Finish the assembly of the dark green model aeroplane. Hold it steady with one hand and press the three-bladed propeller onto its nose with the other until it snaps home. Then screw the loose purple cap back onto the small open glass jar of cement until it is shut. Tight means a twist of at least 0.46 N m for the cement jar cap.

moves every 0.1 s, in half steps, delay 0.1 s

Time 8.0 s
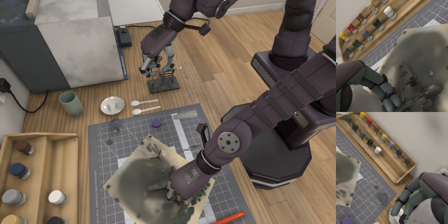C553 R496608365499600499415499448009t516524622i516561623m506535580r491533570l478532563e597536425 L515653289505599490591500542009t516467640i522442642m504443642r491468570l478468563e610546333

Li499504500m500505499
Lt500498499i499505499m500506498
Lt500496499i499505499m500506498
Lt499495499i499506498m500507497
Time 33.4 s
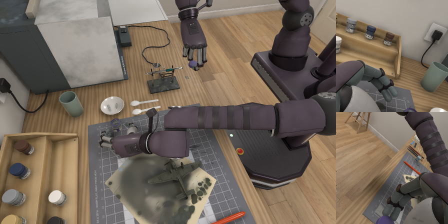C553 R527618393500600500534500406027t515520639i524562640m506563640r491537558l477536552e588539467 L460648338459555573587500550056t515493640i523422640m506423641r491468570l478468563e595590314

L482532534
L485522529
L489514524
L494508515
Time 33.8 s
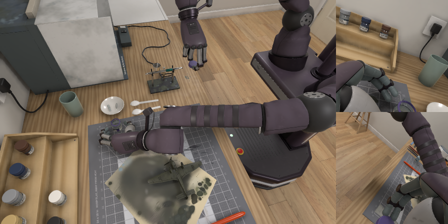C553 R527618393500600500534500406027t515520639i524562640m506563640r491537558l477536552e588539467 L457653344459555573587500549056t515493640i523422640m506423641r491468570l478468563e591595319

hold
hold
hold
L502498501
hold
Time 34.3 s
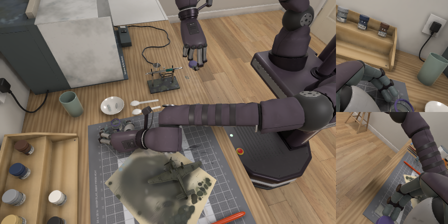C553 R527618393500600500534500406027t515520639i524562640m506563640r491537558l477536552e588539467 L456654345459555572587500550056t515493640i523422640m506423641r491468570l478468563e590596321

hold
Lt500494500i500505500m500505500
hold
Lm500505500
Lt500499500i500504500m500505500
Li500504500m500505500
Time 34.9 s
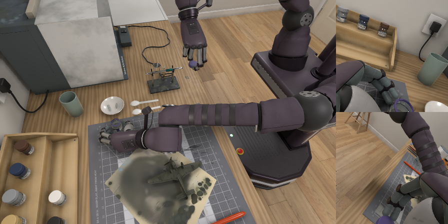C553 R527618393500600500534500406027t515520639i524562640m506563640r491537558l477536552e588539467 L456654345459555572587500550046t515488640i523427640m506427641r491468570l478468563e590596321

Li500504500m500505500
Lt500498500i500504500m500505500
Lt500496500i500504500m500505500
Lt500495500i500504500m500505500
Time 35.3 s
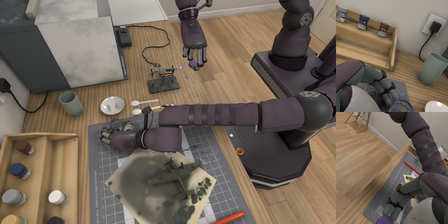C553 R527618393500600500534500406027t515520639i524562640m506563640r491537558l477536552e588539467 L456654345459555572587500550040t515488640i523432640m506434641r491468570l478468563e590596321

Lt500495500i500504500m500505500
Lt500500499i500504500m500501499
Li500501500m500500499
Lt501486498i500504499m500507497r500500498l500500498
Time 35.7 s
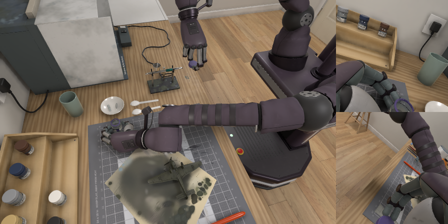C553 R527618393500600500534500406027t515520639i524562640m506563640r491537558l477536552e588539467 L456654345459555572587500550034t515486640i523436641m506437641r491468570l478468563e590596321

Lt502473495i499509497m499512496r500500496l500500497
Lt503465491i498515494m499517493l500500497
Lt502467491r500500496l500500497
Lt502467491i498516494m499518492r500499496l500499497
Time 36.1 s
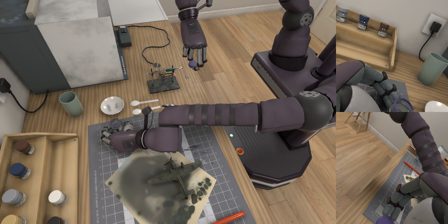C553 R527618393500600500534500406027t515520639i524562640m506563640r491537558l477536552e588539467 L456654345459555572587500550031t516483639i524437640m506437641r491468567l478468560e590596321

Ll500499497
Lr500499497l500499497
Lr500499497l500499497
L502490501
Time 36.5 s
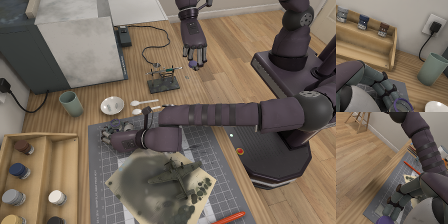C553 R527618393500600500534500406027t515520639i524562640m506563640r491537558l477536552e588539467 L456654345459555572587500550031t515483640i524437640m505438641r491467563l478467557e590596321

L504478501r500499497l500499497
L513460502
L527444504
L551432503497502501500r499498499l499499499
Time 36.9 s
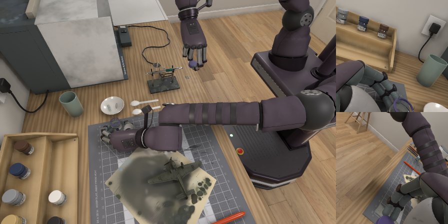C553 R527618393500600500534500406027t515520639i524562640m506563640r491537558l477536552e588539467 L456652345459555573587500550031t515483640i524437640m505438641r491465559l478466553e591594320

L576428506500504500500
R502500497500496500500 L601438504500510500500
R504500491500492500500 L622452506500516500500
R507504478500480500500 L635470508500524500500
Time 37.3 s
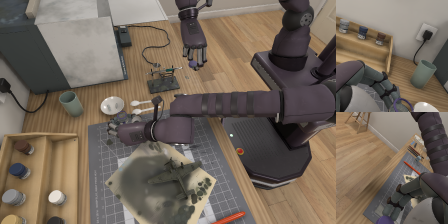C553 R527618393500600500534500406027t515520639i524562640m506563640r491537558l477536552e588539467 L466642346459555573587500548031t515483640i524437640m505438641r490464558l477465552e598579315

R512506465500468500500 L643480511500528500500
R517510446498452499500 L646490510500532500500
R519512433498440499500 L647492511500534500500e604520397
R523514421498432499500 L649494510500536500500
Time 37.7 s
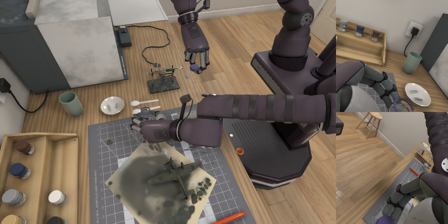C553 R529619388500600500547500412027t515520639i524562640m506563640r491537558l477536552e583542464 L487638347469555577593500537031t515483640i524437640m505438641r490464558l477465552e613571301

R525516418501426498500 L647496508500536500500
R526516416499424497500 L644500509500534500500
R526518416499424497500 L641510509502530501500
R525524418498424499500 L632528508502524501500
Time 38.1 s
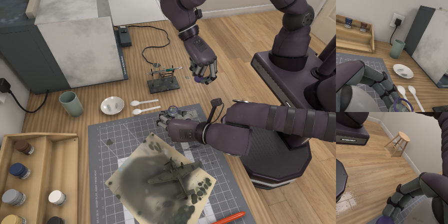C553 R532621376501600500577499436027t515520639i524562640m506563640r491537558l477536552e574552451 L511639349483556581598500520031t515483640i524437640m505438641r490464558l477465552e629575287

R525530418498424499500 L622544509502518501500
R523538421500424500500 L601556508
R521546427501428498500 L578562507501508498500
R520552439501436498500 L552556506
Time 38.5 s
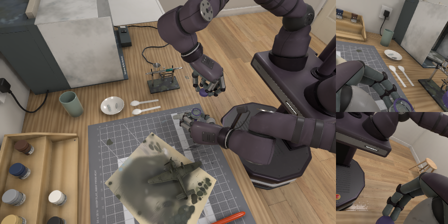C553 R536625362502600500596497473027t515520639i524562640m506563640r491537558l477536552e570563433 L531645350491556583599501510031t515483640i524437640m505438641r490464558l477465552e643579280

R517556451500448500500 L531546504
R513552467500464500500 L517532504500502500500
R508546481500478500500 L508520503
R504534491500488500500 L503510502
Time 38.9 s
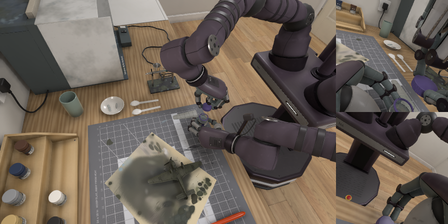C553 R538634353503600501600497503027t515520639i524562640m506563640r491537558l477536552e571574417 L537653350493555583600500508031t515483640i524437640m505438641r490464558l477465552e646584277

R502524497 L502504501t502466490i497517494m500517493l500499500
R502512501
hold
hold
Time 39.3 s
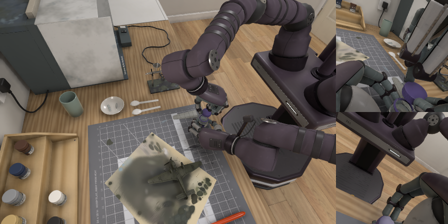C553 R538638352503600501600497508027t515520639i524562640m506563640r491537558l477536552e571577414 L537654350493555583600500508030t515483640i523437640m506438641r490464558l477464552e646585277

hold
R499504504
R498512503497500501500
R497520505
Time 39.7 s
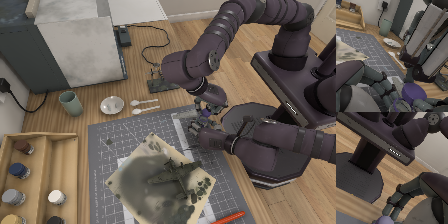C553 R538639352503600501600497508027t515520639i524562640m506563640r491537558l477536552e571577414 L537654350493555583600500508030t515483640i523437640m506438641r490464558l477464552e646585277

R498524503
R498524503
R501522503
R501518503
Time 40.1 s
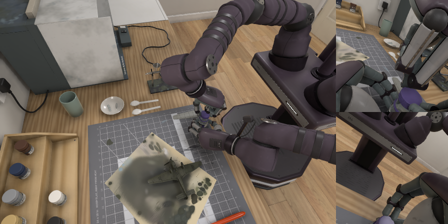C553 R538642352503600500600497508027t515520639i524562640m506563640r491537558l477536552e570579415 L537654350493555583600500508030t515483640i523437640m506438641r490464558l477464552e646585277

R502514501
R502510501 Lt501467491m500517493
Ri500496499
hold
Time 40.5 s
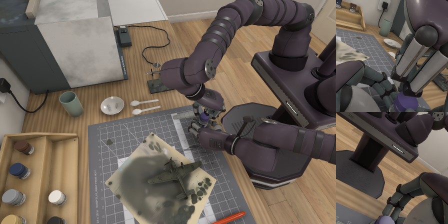C553 R538645352503600500600497508027t515520639i524561640m506563640r491537558l477536552e570580415 L537654350493555583600500508030t515483640i523437640m506438641r490464558l477464552e646585277

R501504503
hold
hold
Rt501516497i499492498m499491497r500499501 Lt501468491i498516494m499516493
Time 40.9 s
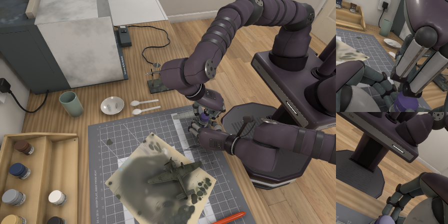C553 R538645352503600500600497508026t515520639i524561640m506563640r491537558l477536552e570580415 L537654350493555583600500508030t515483640i523437640m507438641r490464558l477464552e646585277

Rt502525494i498488496m499487495e490516510 Lt501470492i498515495m499516494
Lm499515494
Rt502526493m500487495r500500499e485526519 Lt501471492
Ri497488496e483530518 Lt501472493i498514495
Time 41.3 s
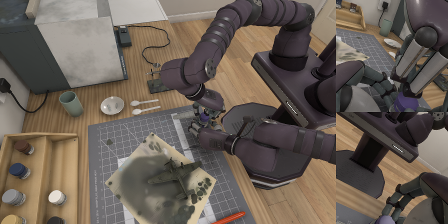C553 R538645352503600500600497508025t515521639i525561640m505562640r491536558l477536552e569581416 L537654350493555583600500508031t515483640i523437640m507438641r490464558l477464552e645585277

R501504503500510500500
R501504503500528500500e479512541
R501504503500556500500
R502504504500586500500
